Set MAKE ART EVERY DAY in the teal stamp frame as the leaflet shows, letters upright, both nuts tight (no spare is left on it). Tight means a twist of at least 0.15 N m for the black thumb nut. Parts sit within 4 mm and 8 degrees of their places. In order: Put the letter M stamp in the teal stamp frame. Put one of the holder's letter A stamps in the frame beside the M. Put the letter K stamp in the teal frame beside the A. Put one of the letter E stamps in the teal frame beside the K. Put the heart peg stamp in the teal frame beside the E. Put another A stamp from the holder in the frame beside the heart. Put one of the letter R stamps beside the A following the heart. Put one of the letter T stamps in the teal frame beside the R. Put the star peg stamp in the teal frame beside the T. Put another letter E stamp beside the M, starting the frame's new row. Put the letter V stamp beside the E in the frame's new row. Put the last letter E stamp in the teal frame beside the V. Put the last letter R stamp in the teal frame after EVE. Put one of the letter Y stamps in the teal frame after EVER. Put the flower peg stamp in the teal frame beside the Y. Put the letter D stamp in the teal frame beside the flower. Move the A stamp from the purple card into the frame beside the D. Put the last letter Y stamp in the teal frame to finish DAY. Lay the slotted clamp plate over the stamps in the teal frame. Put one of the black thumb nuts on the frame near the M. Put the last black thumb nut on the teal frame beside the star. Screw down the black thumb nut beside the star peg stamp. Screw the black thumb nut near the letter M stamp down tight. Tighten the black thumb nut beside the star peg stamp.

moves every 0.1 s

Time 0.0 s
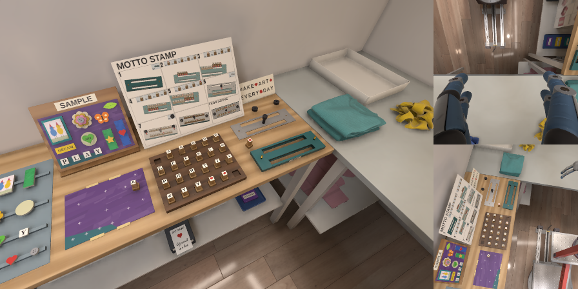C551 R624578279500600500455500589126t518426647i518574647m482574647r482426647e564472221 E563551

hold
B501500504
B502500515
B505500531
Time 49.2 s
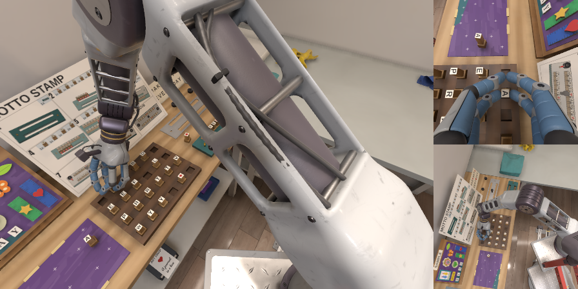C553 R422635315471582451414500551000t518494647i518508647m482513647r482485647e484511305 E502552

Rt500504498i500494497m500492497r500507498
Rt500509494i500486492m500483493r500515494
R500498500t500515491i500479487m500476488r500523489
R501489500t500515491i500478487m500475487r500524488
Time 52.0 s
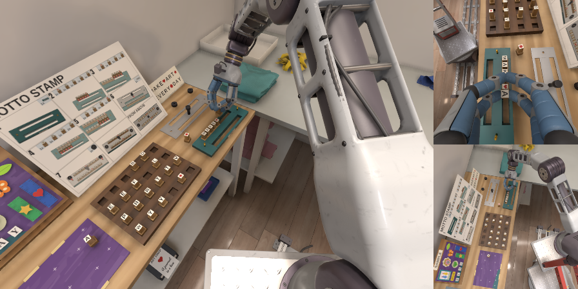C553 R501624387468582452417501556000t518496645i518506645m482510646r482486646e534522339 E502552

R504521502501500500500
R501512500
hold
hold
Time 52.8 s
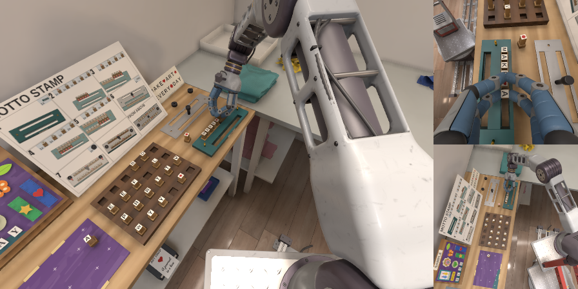C553 R501632388469582451416501555000t518496645i518506645m482510646r482486646e533528342 E502552

R500507501
R501507500500500499500i500479488
R501507498t500509495i500485492m500482492r500519492
R501508497t500500499i500496498m500493498r500510498
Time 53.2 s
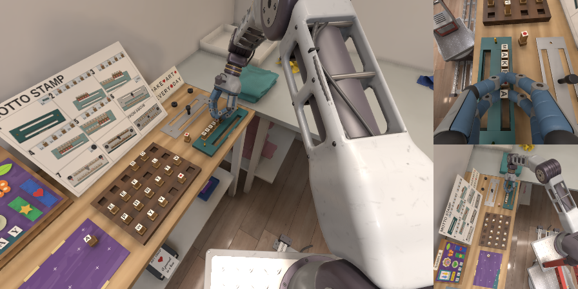C553 R501634388469582451416501555000t518495645i518506645m482510646r482486646e533529342 E502552

Rt500494501i500505501m500501501r500504500
Rt500494501i500506501m500501500r500503500
hold
Rr500504499
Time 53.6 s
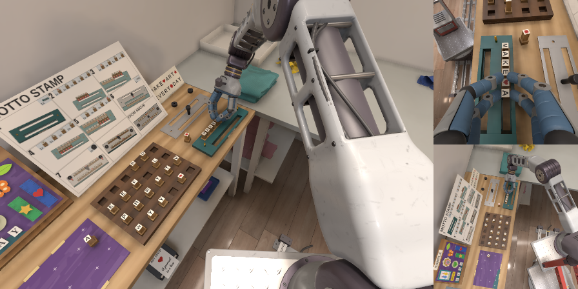C553 R502636387469582451416501555005t518489646i518511646m482513647r482486647e533529342 E502552

hold
Rt500498500i500502500m500500499r500502499
R500501500t500494500i500506500m500503499r500498499
Rt500494500i500506500m500505499r500496499
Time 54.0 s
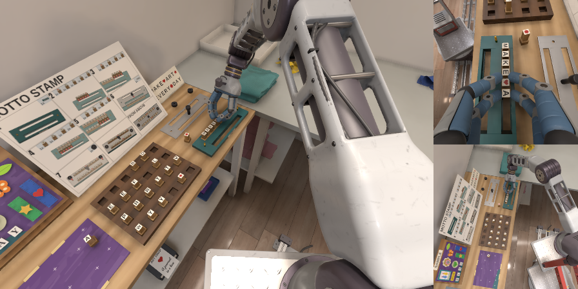C553 R502636387470582451416502555011t518487647i518513646m482515647r482486647e533529342 E502552

R499501500
Rr500497500
R500497500m500501501
R500492500t500498500i500502500m500501501r500497501
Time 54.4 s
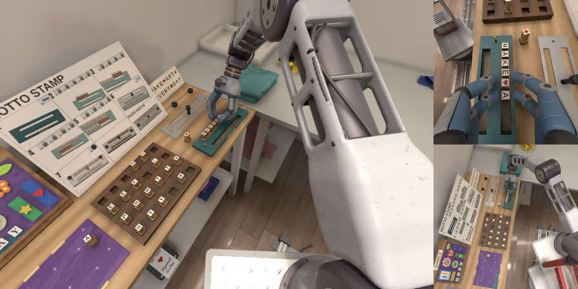C553 R501636387470582451416502555019t518482647i518518647m482519646r482483646e533529342 E502552

R500481499t500497500i500503500m500502500r500496500
R498473497t500497500i500503500m500502500
R494473490r500498500
R487481481
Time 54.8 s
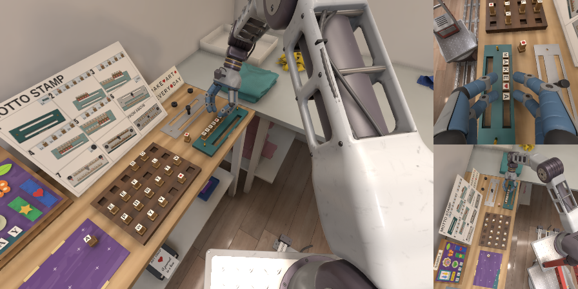C553 R500626385469582451416501555025t518479647i518520647m482521647r482479646e533522339 E502552

R480490469500499501500
R474497460
R471501455500499500500
R468502454
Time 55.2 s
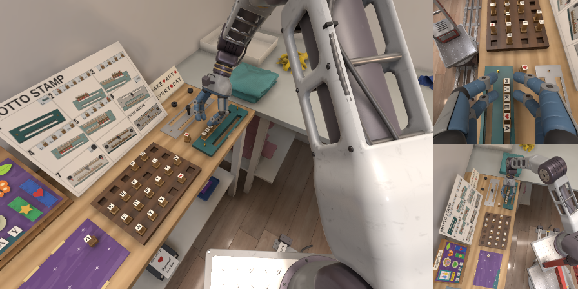C553 R490624370469582451416501554026t518479647i518521647m482521647r482479646e527511331 E502552

R467502454
R467501454500499500500
R467501453
R467502452
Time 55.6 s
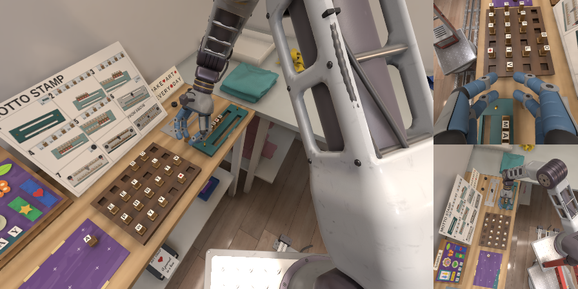C553 R477625351470582451415501553026t518479647i518521647m482521647r482479646e519503322 E502552

R467502452
R467501453500499501500
R467500453
R468500453
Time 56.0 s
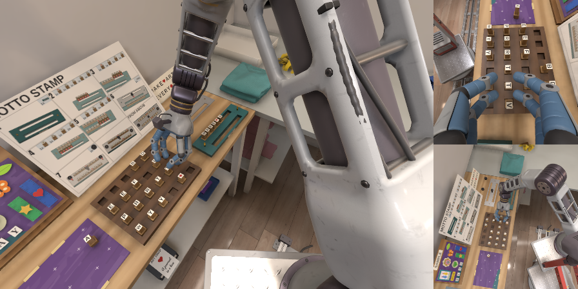C553 R463626330470582451415500552026t518479647i518521647m482521647r482479646e510498313 E502552

R468501455
R470503460500499500500
R477503470
R486501481
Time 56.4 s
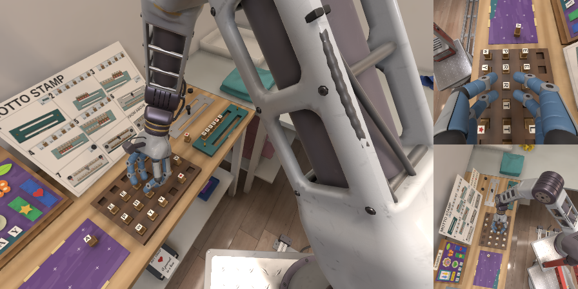C553 R451627314471582451414501551026t518479647i518521647m482521647r482479646e502496304 E502552

R493500491
hold
R500500500
hold
R500501500
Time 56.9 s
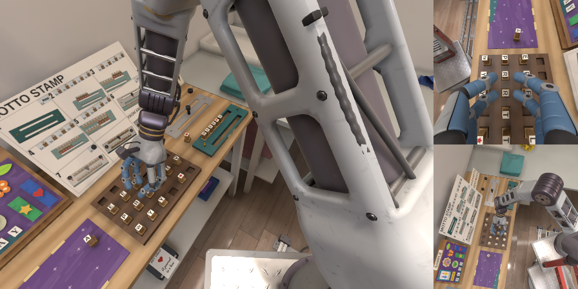C553 R449627311471582451414500551026t518479647i518521647m482521647r482479646e501496303 E502552

R501506499
R502511499
R502514500
R502516500t500502500i500498500m500498500r500501500
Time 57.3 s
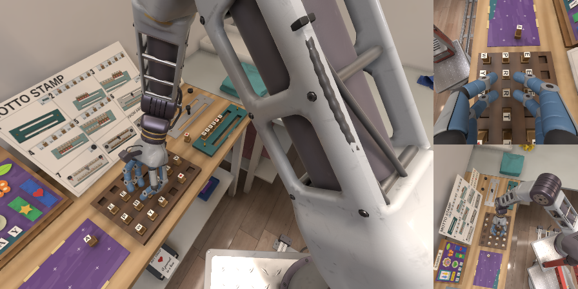C553 R450630311471582451414500551026t518479647i518521647m482521647r482479646e499498305 E502552

R501514500t500505500i500495500m500495500r500505500
R501511500
R500506500t500505500i500495500m500495500r500505500
Rt500505500i500495500m500495500r500505500
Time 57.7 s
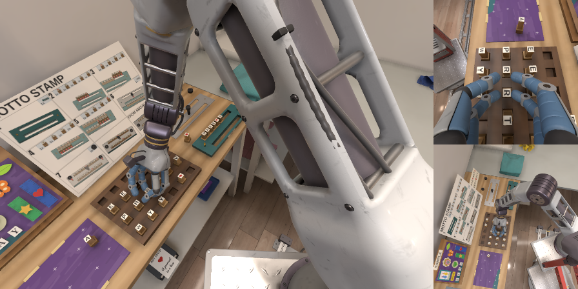C553 R450635311471582451414500551016t518484647i518516647m482516647r482483646e498501307 E502552

Rt500505500i500495500m500495500r500505500
Rt500505500i500495500m500495500r500505500
Rt500505500i500495500m500499500r500501500
Rt500505500i500495500r500500499
